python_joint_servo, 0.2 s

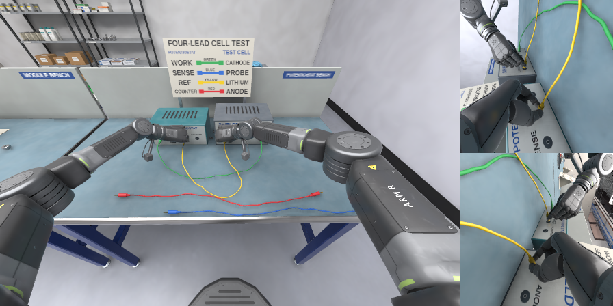R joints 89 12 -104 56 102 -21 -66, 695 27 53, 68 0 -73, 1 100 0, 0, tips 16 36 123, 16 56 125, 7 45 63, -10 43 55, -22 42 50. L joints 76 40 -77 62 110 -39 -100, 693 226 54, 69 2 -72, -2 100 0, 0, tips 15 -38 125, 16 -57 126, 6 -45 62, -10 -43 56, -22 -42 51. Torso joints 278. Base. Head 0 40. Camera 102 1 522, 73 0 -68, 0 -100 0
right.servo_j([1.554, 0.203, -1.810, 0.980, 1.781, -0.374, -1.145])
right.gripper.move(0.000)
right.move_thumb(0.016, 0.036, 0.123)
right.move_index(0.016, 0.056, 0.125)
right.move_middle(0.007, 0.045, 0.063)
right.move_ring(-0.010, 0.043, 0.055)
right.move_little(-0.022, 0.042, 0.050)
left.servo_j([1.323, 0.695, -1.335, 1.088, 1.929, -0.674, -1.740])
left.gripper.move(0.000)
left.move_thumb(0.015, -0.038, 0.125)
left.move_index(0.016, -0.057, 0.126)
left.move_middle(0.006, -0.045, 0.062)
left.move_ring(-0.010, -0.043, 0.056)
left.move_little(-0.022, -0.042, 0.051)
torso.move(0.278)
base.move(0.000, 0.000, 0.000)
head.move(-0.002, 0.699)

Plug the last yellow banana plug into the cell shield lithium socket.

right.servo_j([1.539, 0.191, -1.785, 0.942, 1.799, -0.388, -1.189])
right.move_thumb(0.019, 0.063, 0.111)
right.move_index(0.021, 0.030, 0.112)
right.move_ring(-0.010, 0.044, 0.055)
right.move_little(-0.021, 0.041, 0.051)
left.servo_j([1.322, 0.676, -1.325, 1.051, 1.937, -0.681, -1.763])
left.move_thumb(0.020, -0.070, 0.110)
left.move_index(0.023, -0.026, 0.109)
left.move_ring(-0.011, -0.044, 0.055)
left.move_little(-0.021, -0.041, 0.051)
